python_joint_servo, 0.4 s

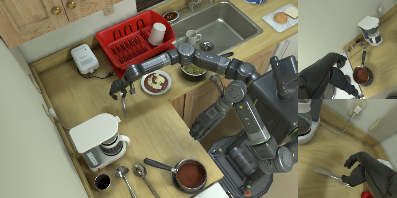R joints 96 59 -93 56 75 -58 26, 610 -563 95, 0 -1 -100, 91 -42 0, 27, tips 15 26 124, 23 67 125, 6 69 125, -10 40 66, -22 40 59. L joints 122 3 -61 75 74 -115 66, 435 -41 420, 0 1 -100, -100 0 0, 96, tips 15 12 123, 21 -106 124, 4 -106 125, -13 -107 122, -28 -104 102. Torso joints 299. Camera 840 324 1485, -22 -48 -85, -86 50 -6
right.servo_j([1.679, 1.027, -1.618, 0.977, 1.317, -1.009, 0.454])
right.gripper.move(0.027)
right.move_thumb(0.015, 0.026, 0.124)
right.move_index(0.023, 0.067, 0.125)
right.move_middle(0.006, 0.069, 0.125)
right.move_ring(-0.010, 0.040, 0.066)
right.move_little(-0.022, 0.040, 0.059)
left.servo_j([2.125, 0.049, -1.064, 1.307, 1.287, -2.013, 1.159])
left.gripper.move(0.096)
left.move_thumb(0.015, 0.012, 0.123)
left.move_index(0.021, -0.106, 0.124)
left.move_middle(0.004, -0.106, 0.125)
left.move_ring(-0.013, -0.107, 0.122)
left.move_little(-0.028, -0.104, 0.102)
torso.move(0.299)

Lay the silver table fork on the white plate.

right.servo_j([1.635, 1.054, -1.612, 1.009, 1.327, -0.962, 0.436])
right.gripper.move(0.015)
right.move_thumb(0.016, 0.036, 0.122)
right.move_index(0.023, 0.061, 0.124)
right.move_middle(0.006, 0.063, 0.124)
right.move_ring(-0.010, 0.040, 0.064)
right.move_little(-0.021, 0.040, 0.059)
